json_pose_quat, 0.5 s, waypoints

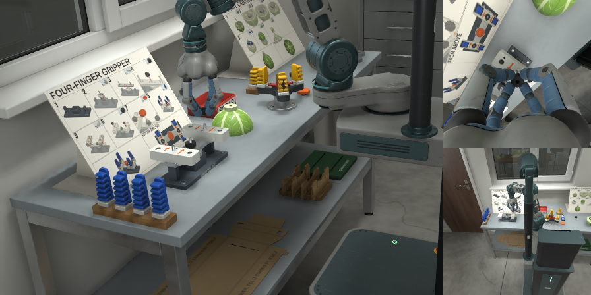R 460 350 143, -1 -1 -100, -99 14 1, 20, tips 0 -19 156, 21 0 157, 0 20 157, -19 0 157. Base. Camera -386 1677 706, 47 -79 -40, -87 -48 -9
{"arm": {"position": [0.460, 0.350, 0.143], "rotation": [0.008, 0.656, -0.755, -0.002], "gripper": 0.020, "thumb": [0.000, -0.019, 0.156], "index": [0.021, 0.000, 0.157], "middle": [0.000, 0.020, 0.157], "ring": [-0.019, 0.000, 0.157]}, "base": [0.000, 0.000, 0.000]}

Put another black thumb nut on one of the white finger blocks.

{"arm": {"position": [0.458, 0.357, 0.128], "rotation": [0.004, 0.665, -0.746, -0.004], "gripper": 0.005, "thumb": [0.000, 0.008, 0.140], "index": [-0.020, 0.000, 0.126], "middle": [0.000, -0.020, 0.126], "ring": [0.021, 0.000, 0.126]}}
